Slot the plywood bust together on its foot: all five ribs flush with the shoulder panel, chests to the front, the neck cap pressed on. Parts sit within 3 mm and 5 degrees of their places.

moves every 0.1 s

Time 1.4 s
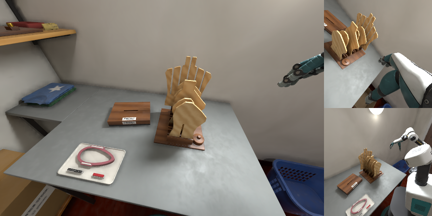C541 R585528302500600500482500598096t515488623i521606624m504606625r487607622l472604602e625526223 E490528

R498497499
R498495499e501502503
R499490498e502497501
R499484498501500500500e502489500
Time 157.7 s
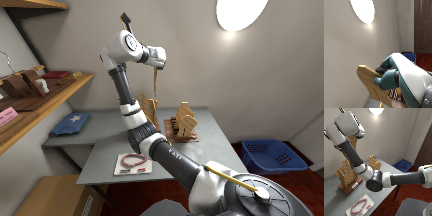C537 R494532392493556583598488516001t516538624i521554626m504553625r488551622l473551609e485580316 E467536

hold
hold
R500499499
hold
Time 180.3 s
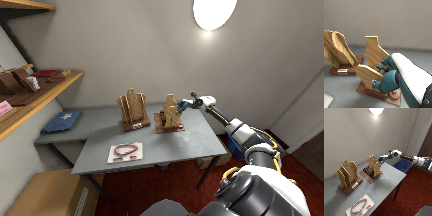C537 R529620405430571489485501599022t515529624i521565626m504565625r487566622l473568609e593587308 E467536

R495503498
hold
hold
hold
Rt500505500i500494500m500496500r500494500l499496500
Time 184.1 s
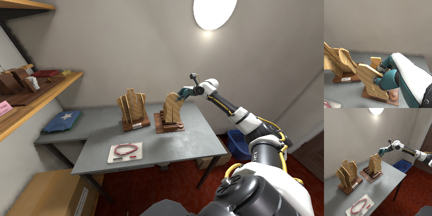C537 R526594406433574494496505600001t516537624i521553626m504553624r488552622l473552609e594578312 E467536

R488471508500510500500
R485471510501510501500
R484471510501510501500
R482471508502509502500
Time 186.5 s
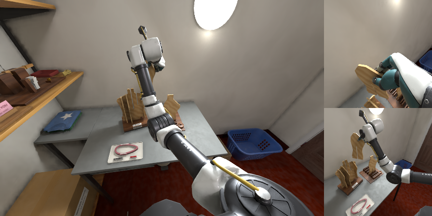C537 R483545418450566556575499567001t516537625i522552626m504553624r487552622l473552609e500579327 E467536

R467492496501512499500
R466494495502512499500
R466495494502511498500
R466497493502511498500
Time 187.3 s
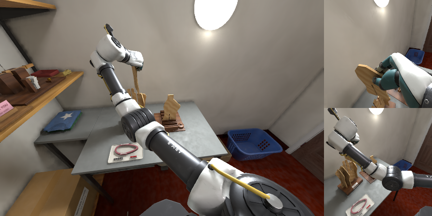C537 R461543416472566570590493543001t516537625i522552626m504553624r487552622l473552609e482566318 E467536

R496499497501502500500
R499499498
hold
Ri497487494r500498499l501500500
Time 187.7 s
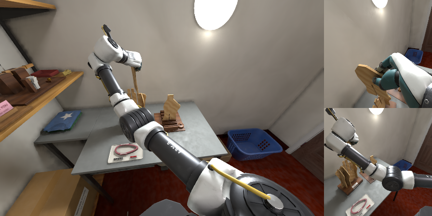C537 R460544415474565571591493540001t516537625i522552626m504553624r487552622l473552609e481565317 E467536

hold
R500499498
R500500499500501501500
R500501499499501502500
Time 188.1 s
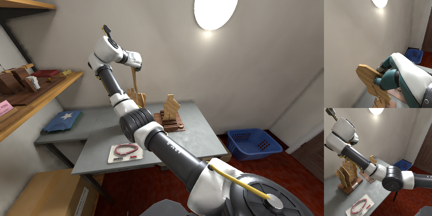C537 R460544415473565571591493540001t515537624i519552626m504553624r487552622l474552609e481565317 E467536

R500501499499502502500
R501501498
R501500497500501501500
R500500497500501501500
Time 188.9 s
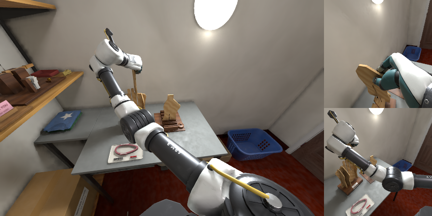C537 R460547416474565571592496538001t515537624i519552626m504553624r487552622l474552609e481567317 E467536

R500511499
R500509498
R500506498
R500502498
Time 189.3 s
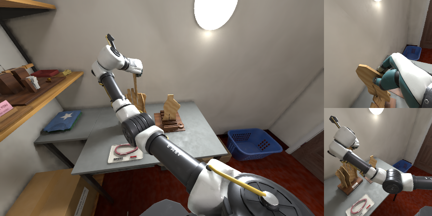C537 R460552416474565571592496538001t515537624i519552626m504553624r487552622l474552609e482571316 E467536

hold
hold
hold
R499500498
R499501498
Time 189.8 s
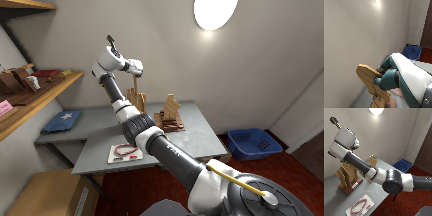C537 R460553416474565571592496538001t515537624i519552626m504553624r487552622l474552609e482571316 E467536

R499502498501500500500
R499502498
R499503498
R498502498501499500500
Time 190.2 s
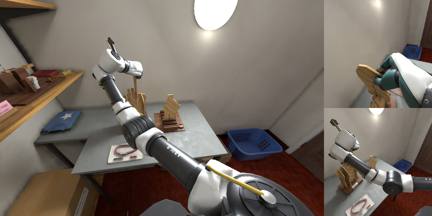C537 R460555416474564572592496538001t515537624i519552626m504553624r487552622l474552609e482573316 E467536

R498502498502499500500
R499502498
R499502497
R499502497501500500500
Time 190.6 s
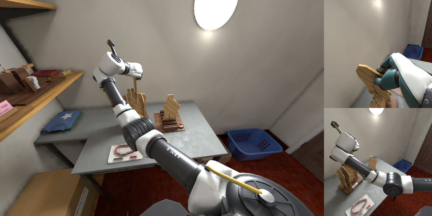C537 R459557416473563573592495538001t515537624i519552626m504553624r487552622l474552609e482575315 E467536

R499504498
R499506499
R500510499
R501514499
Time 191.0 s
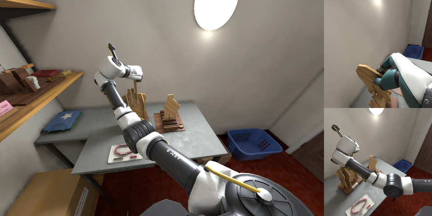C537 R459561416473563573592495538001t515537624i519552626m504553624r487552622l474552609e482577314 E467536

R500516499
R499516499
R498515499
R498515498
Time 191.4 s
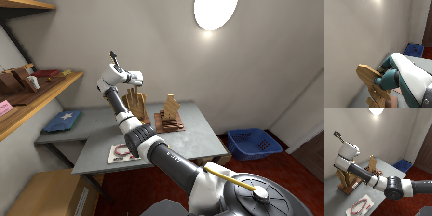C537 R459568416473563573592495538001t515537624i519552626m504553624r487552622l474552609e483582313 E467536

R499510498
R500506498
R500502499
hold
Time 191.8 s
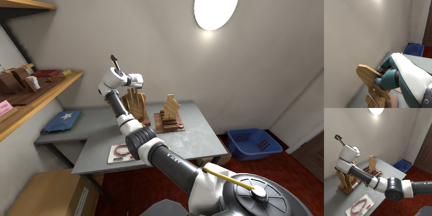C537 R459572416473563573592495538001t515537624i519552625m504553624r487552622l474552609e483584312 E467536

hold
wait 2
Rt503516494i501486494m500499500r500499500l499500500
R500497498
hold
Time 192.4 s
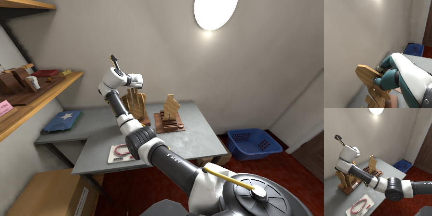C537 R459571416473563573592495538001t516536625i522552626m504553625r487552622l473552609e483584312 E467536

R500497498t501517494i498488495
hold
hold
R501498498500500501500
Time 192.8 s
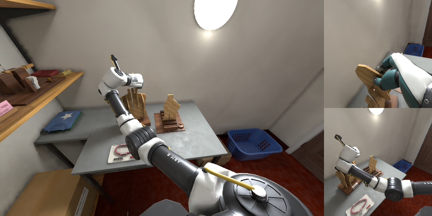C537 R459571416473563573592495538001t516537624i522552626m504553625r487552623l473552609e483584312 E467536

R501499498
R502501499500500501500
R502503499500500501500
R501504498
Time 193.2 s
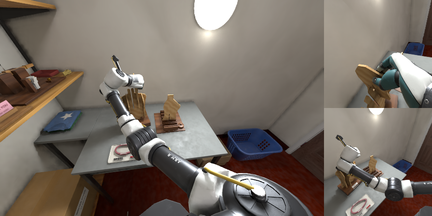C537 R460573417472563573592497539001t516537624i521552626m504553625r487552623l473552609e484585312 E467536

R500506498
R499508498
R499510499
R499510499
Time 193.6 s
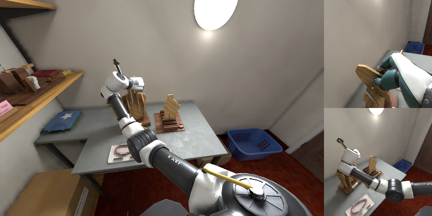C537 R459577417472563573592497539001t516537624i521552626m504553625r487552623l473552609e485587312 E467536

R500510499
R500509499t501516495i498487494r501497499
R500509499
R500508498
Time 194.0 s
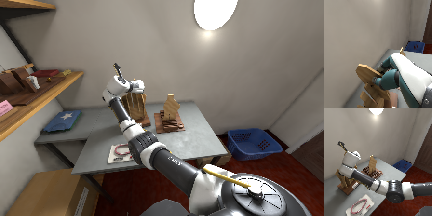C537 R459582417472563573592497538001t515537625i520552625m504553625r487552622l473552609e485590311 E467536

R500508498
R499506498
R499504498
R499501498
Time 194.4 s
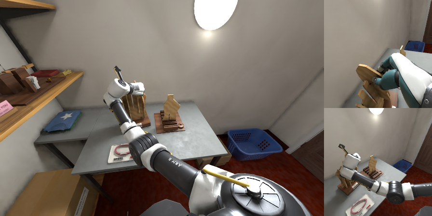C537 R459585417472563573592497539001t515537625i519552625m504553625r487552622l473552609e486591310 E467536

hold
R500499498
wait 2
R500500498
R499502498500499500500
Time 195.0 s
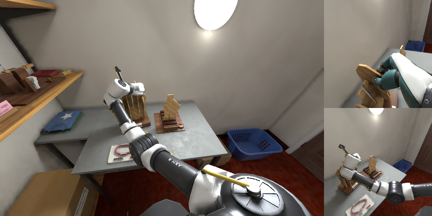C537 R459585417472563573592497539001t515537625i519552625m504553625r487551622l473552609e486592310 E467536

R499505498
R500508498
R500511498
R499513498
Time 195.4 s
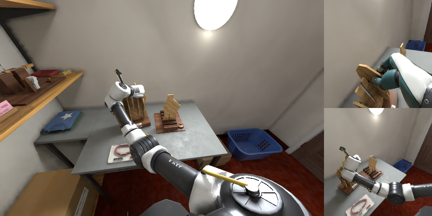C537 R459589417471563572592497539001t515537625i519552625m504553625r487551622l473552609e487594309 E467536

R499514498
R499515498
R500518499500499499500
R500520499
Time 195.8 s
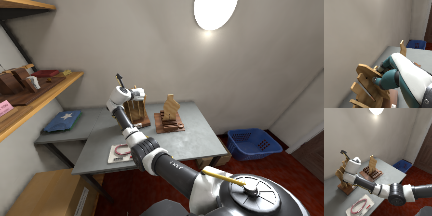C537 R459595417471562573592496540001t516537625i519552625m504553625r487551622l473552609e487596308 E467536

R500519499
R500516499t500515495m500498499
R501513498
R500511498
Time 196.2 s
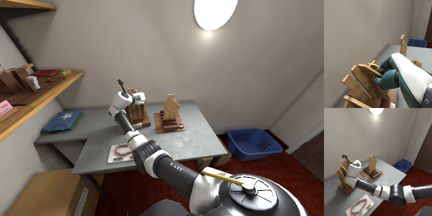C537 R459603417471563572592496540001t515537625i519552625m504553625r487551622l473552609e489599307 E467536

R500510498
R500509498
R500506497
R500505497
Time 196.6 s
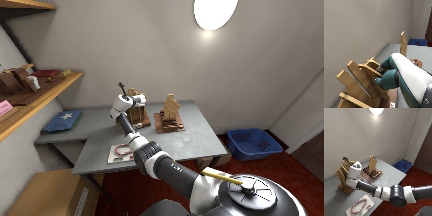C537 R459606417471562573592496540001t515537625i519552625m504553625r487551622l473552609e490600306 E467536

hold
hold
hold
R499500497
R499501497t499512496i500490496r500499499
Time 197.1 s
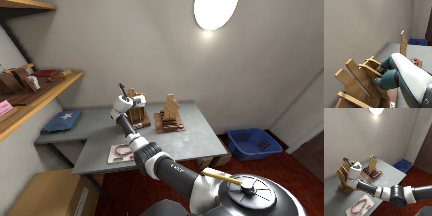C537 R459608417471562573592496540001t516537625i519552625m504553625r487551622l473552609e490601306 E467536

Rt500504499i500497499m500499500r500499500
R500500498t500499500i500501500m500501500r500501500l500501500
Rt500497500i500503500m500503500r500503500l500504500
Rt499495500i500505500m500506500r500505500l500506500
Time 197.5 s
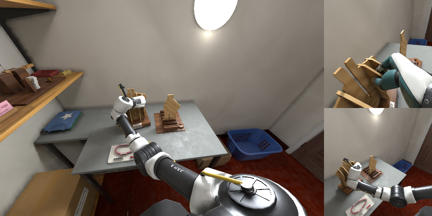C537 R459608417471563572592496540005t516535625i519554626m504554625r487553622l473553609e490601306 E467536

R499498498t499495499i500509499m500507500r501508499l500508500
Rt499498500i501507500r500508499l500507500
Ri501504500m500504501l500506500
Rt500501500
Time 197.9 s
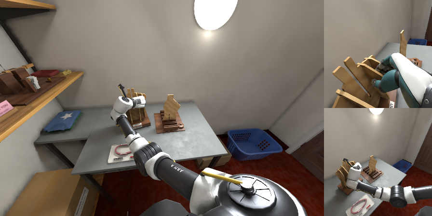C537 R459609417471563572592496540016t515531625i520562625m504560625r487561621l473562609e490601306 E467536

R501495497i501499500
R502492494m500502500
R503488490t500501500
R504485487m501500500
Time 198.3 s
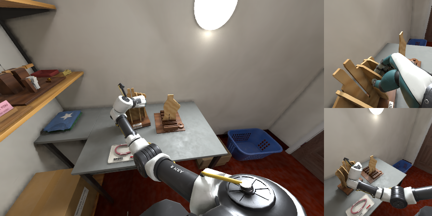C537 R460606415471563572592496540015t515532625i521561625m504563625r487562621l473564609e490602305 E467536

R505481485m500499500
R505479485
R503485489
R501493495
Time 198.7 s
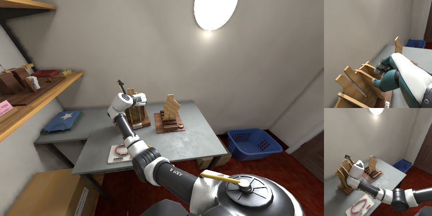C537 R462600411471563572592496540014t515533625i521561625m504562625r487562621l473564609e489604302 E467536

hold
hold
hold
hold
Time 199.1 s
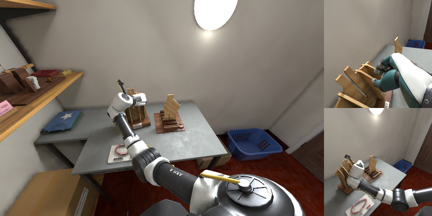C537 R462600410471563572592496540014t515533625i521561625m504562625r487562621l473564609e489604302 E467536

R500496498499498501500t500499500
R502495498499495503500i500501500m500501500l500501500
R507492499499492504500
R513490500499489505500t500499500i500502500r500501500l500502500
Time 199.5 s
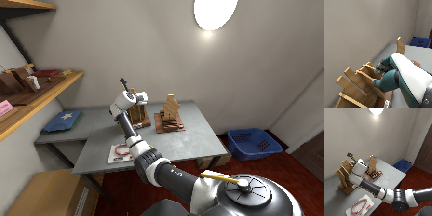C537 R463598410463562569588500548016t515532625i521562625m504562625r487562621l473565609e491606302 E467536

R519489504500488506500m500501500
R524489507501489506500t500498500m500501500r500502500
R526489510502490505500i500501500
R526489511503491504500i500501500m500502500l500501500
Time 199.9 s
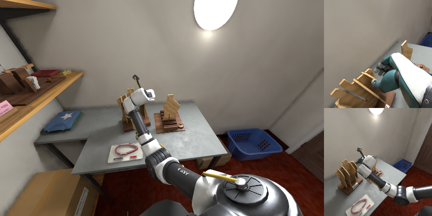C537 R472594414447558562579506561019t515530625i521563625m504563625r487564621l473566609e500610305 E467536

R525490513503491503500m500501500r500501500
R524491515502491502500t500499500i500501500m500502500r500501500l500502500
R522491517502491501500i500501500
R521493517502491501500t500498500i500502500r500502500
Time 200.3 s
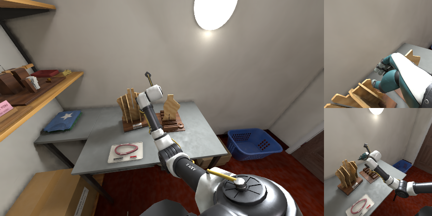C537 R481591420439555557571507570021t515529625i521564625m504565625r487565621l473568609e513611312 E467536

R520495517501491501500r500501500
R519496517501491501500t500498500m500501500r500502500l499501500
R520495518501491501500i500501500
R521496518501491501500i500501500m500502500l500502500
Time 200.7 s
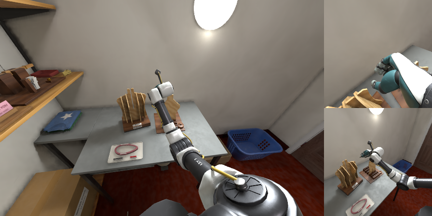C537 R489590428430553549560506580024t515527625i521566625m504566625r487567621l472569609e525608318 E467536

R522497518500491501500
R522498517500492501500t500499500i500501500r500501500
R524498516500493501500i500501500
R526498514500493501500t500498500i500502500m500501500r500502500l500501500
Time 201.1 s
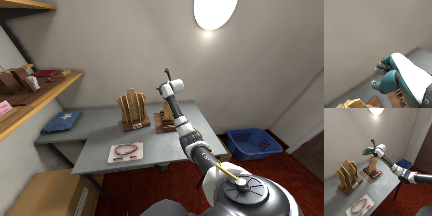C537 R498590436424552540550508586026t515526625i521567625m504568625r487568621l473570609e536603323 E467536

R529498513501494501500
R531499511501494501500t500498500m500502500l500502500
R531500509500494500500i500501500
R531499508500494500500t501498500i500501500r500501500
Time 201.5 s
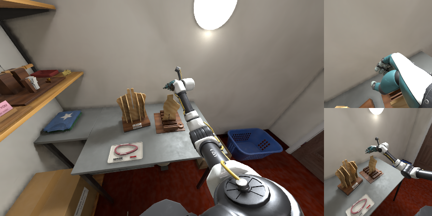C537 R511590440420551533542508590030t514524625i521569625m504570625r487570621l473572609e547598327 E467536

R530500505501493499500
R530502502501493499500i500501500m500501500r500502500l499501500
R529505498501492498500t500499500i500501500
R527507495501491496500t500499500i500502500m500502500l500502500
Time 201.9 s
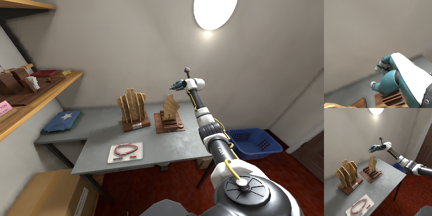C537 R523593441418552524532506595033t515523625i521570625m504570625r487571622l472573609e557593327 E467536

R522508493501490495500
R518510492501490495500t500498500r500501500l500502500
R515511491501489494500t500499500
R513511489501489493500t500498500i500501500m500501500r500502500
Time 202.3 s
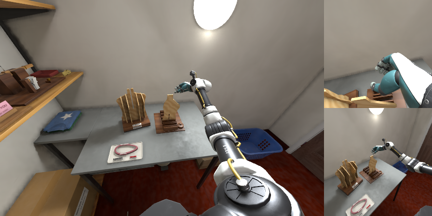C537 R530598438420558513518502598035t515522625i521572625m504572625r487572622l473575609e563589327 E467536

R509510486501488493500
R507510484501487493500i500502500m500502500l500501500
R505510483501487493500
R503510483500487493500t500499500r500501500l500502500
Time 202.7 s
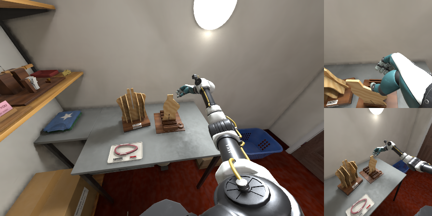C537 R533603432425566500500500600038t515521625i521574625m504574625r487574622l473576609e566587327 E467536

R501509485500488494500
R499506488500490495500
R499503491500492497500
R499501493500495498500
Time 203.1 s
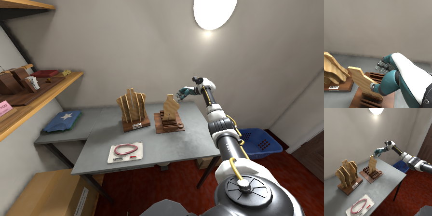C537 R534607428430570490486501599039t515520625i521574625m504574625r487575622l473577609e565585328 E467536

hold
R499498496500499499500
hold
hold
hold
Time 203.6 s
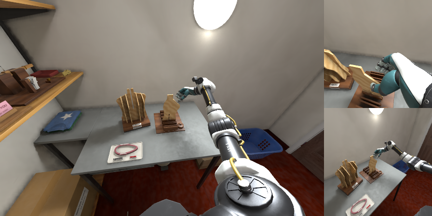C537 R533607427430571489485501599039t515520625i521574625m504574625r487575622l473577609e565585328 E467536

R496502498t500504500i500498500m500499500r500497500l500497500
R491506497t501509498i500496499m500497499r500494500l500494500
R489508496t500505500i500495500m500495500
R489507495501500501500t500502500i500499500m500499500r500495500l500495500
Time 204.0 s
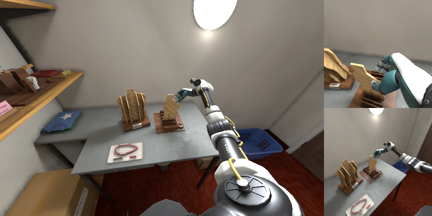C537 R530610427430571489485501599029t515526624i521570625m504570625r487569622l473571609e565587328 E467536

R489507496t500505499i500497500m500499500
R490506496t499500500i500498500m500498500r500497500l500497500
R493503497t500505499i500497500
Rt500500501i500497500m500496500
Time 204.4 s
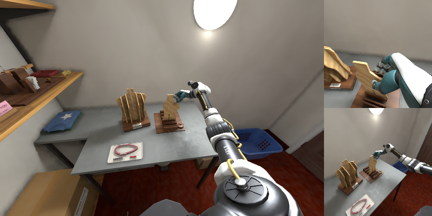C537 R527613426430570489485500599026t515528624i521568625m504569625r487566622l473568609e564590326 E467536

Rt500503500i500498500m500499500
Rt501509498i500495499m500497499
Rt500502500i500499500m500499500
R499499497t500497500i500501500m501500500
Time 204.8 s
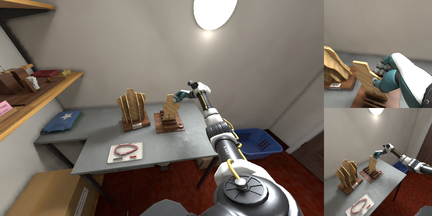C537 R527613426430570489485500599017t516534623i521564625m504566625r487566622l473568609e564590326 E467536

R497501496t499494502i500502501m500499501
R494503495
R493504495m500499500
R494503495
